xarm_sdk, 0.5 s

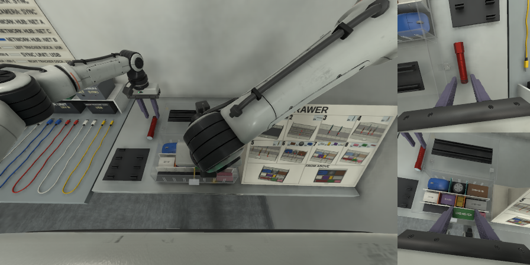R 330 -20 132, 35 -1 -94, -1 -100 0, 63. L 617 231 52, 0 0 -100, 0 100 0, 42. Base. Head 0 52. Camera 145 0 517, 62 0 -79, 0 -100 0
right.set_servo_cartesian([329.9, -20.0, 132.4, 179.9, -20.2, -0.5])
right.set_gripper_position(418)
left.set_servo_cartesian([617.5, 230.7, 51.7, -180.0, 0.0, 179.9])
left.set_gripper_position(281)
base.move(0.0, 0.0, 0.0)
head.move(0.1, 51.9)

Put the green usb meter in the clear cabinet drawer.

right.set_servo_cartesian([327.9, -20.9, 90.6, 179.9, -20.3, -0.5])
right.set_gripper_position(381)
left.set_servo_cartesian([617.6, 230.8, 51.5, -180.0, 0.0, 179.9])
base.move(-0.1, 0.0, 0.0)
head.move(0.2, 51.9)
